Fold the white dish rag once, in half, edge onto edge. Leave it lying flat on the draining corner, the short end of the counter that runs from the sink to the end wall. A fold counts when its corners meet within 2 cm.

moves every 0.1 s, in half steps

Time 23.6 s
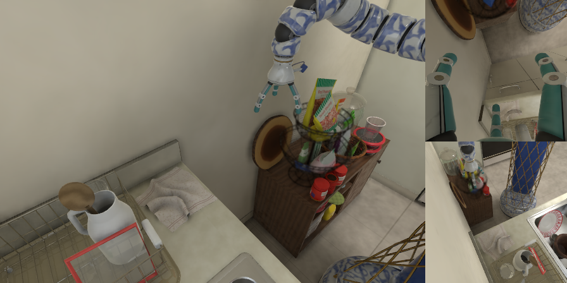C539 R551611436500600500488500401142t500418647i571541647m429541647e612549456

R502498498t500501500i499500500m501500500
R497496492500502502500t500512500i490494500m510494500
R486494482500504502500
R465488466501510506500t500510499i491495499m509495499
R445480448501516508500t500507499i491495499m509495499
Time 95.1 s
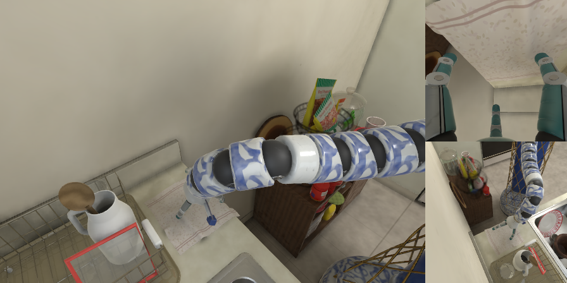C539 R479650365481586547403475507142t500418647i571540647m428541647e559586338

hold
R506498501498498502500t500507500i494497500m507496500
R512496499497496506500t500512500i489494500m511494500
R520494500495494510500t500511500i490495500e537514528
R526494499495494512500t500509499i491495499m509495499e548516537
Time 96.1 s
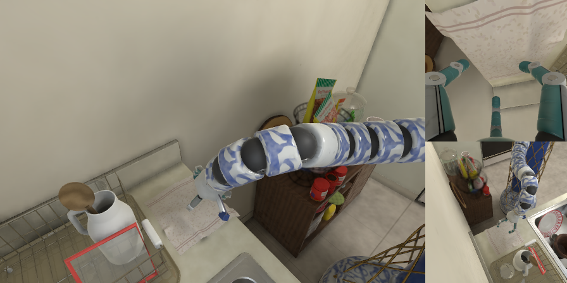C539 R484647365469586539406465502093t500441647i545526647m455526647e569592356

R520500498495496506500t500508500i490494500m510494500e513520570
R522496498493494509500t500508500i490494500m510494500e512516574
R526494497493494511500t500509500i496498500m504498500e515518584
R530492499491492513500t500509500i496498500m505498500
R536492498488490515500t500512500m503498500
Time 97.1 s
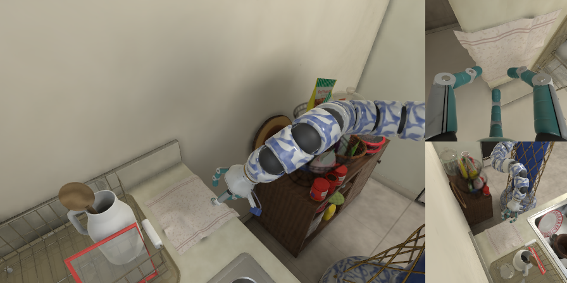C539 R498645363445580522417444496053t500463646i529517646m471517646e580599393

R538508498486488521500i506503501e553572554
R538508498486490521500e559560552
R537508496486488521500
R537512496486488521500e565552547
R539512496486488521500e572560542
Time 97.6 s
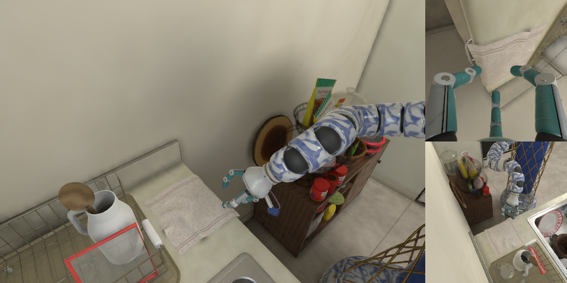C539 R507648361432573509427432495059t500462646i533519646m467518646e593612404

R537510496486488521500e574560538
R537510496486488521500e570548540
R532510497488490519500e566536539
R526508497490492517500e553524534
R521506496493494511500
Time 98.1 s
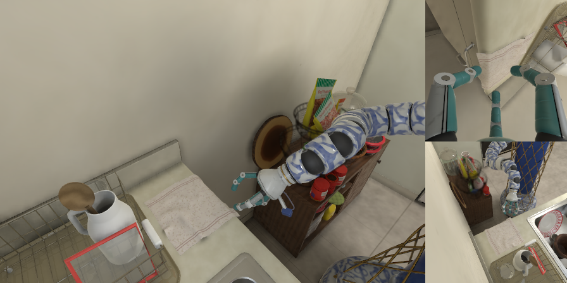C539 R514650360422563498437422496060t500462646i533519646m467518646e608622411

R513500495495496508500
hold
hold
R500498498
hold
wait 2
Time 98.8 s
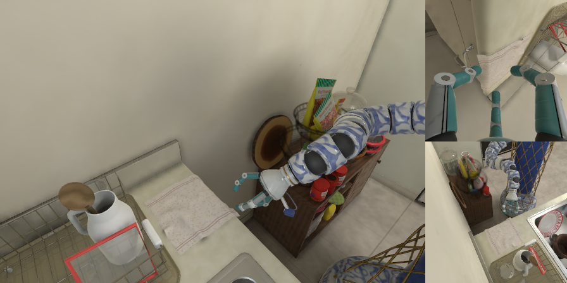C539 R515650360421561496439421497060t500462646i533519646m467518646e610623413

R502508498
R500522498
R498542498
R496556498
R490556499
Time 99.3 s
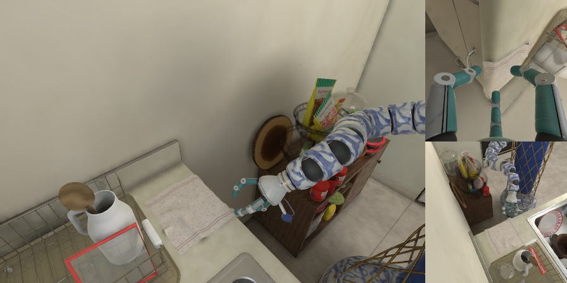C539 R514658360421561496439421497060t500462646i533519646m467518646e611626413

R484548500
R474528497
R470514497
R472506497
R480502496
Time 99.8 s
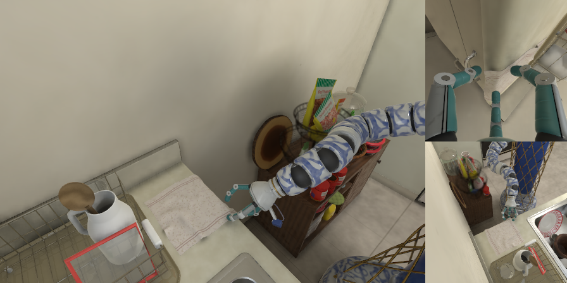C539 R508664360421561496439421497060t500462646i533519646m467518646e609629411

hold
R498498498
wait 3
R504498498t500505500i496498500m504498500
hold
R506496499t500505500i496498500m504498500
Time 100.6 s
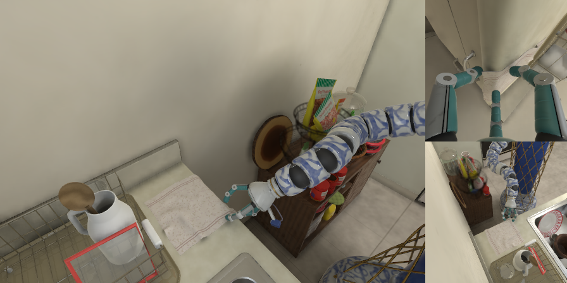C539 R507664360421561496439421497053t500466646i530517646m470517646e608629410

R506496497t500504500i496498500m504498500
R506494497t500504500i496498500m504498500
R506496497t500504500i496498500m504498500
R506496499t500504500i496498500m504498500
R506496499t500504500i496498500m504498500
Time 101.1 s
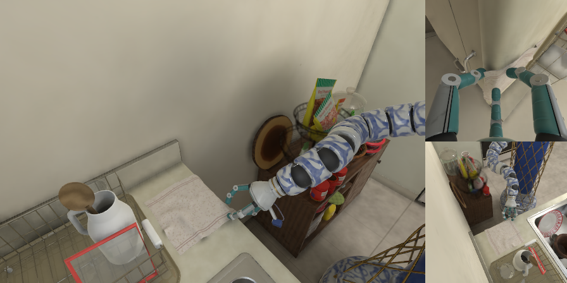C539 R508663360421561496439421497041t500472646i525514646m475514646e609629410

R506494499t500504500i496498500m504498500
Rt500504500i496498500m504498500e499492506
R506496497t500504500i496498500m504498500
R506496497t500504500i496498500m504498500
Rt500504500i496498500m504498500
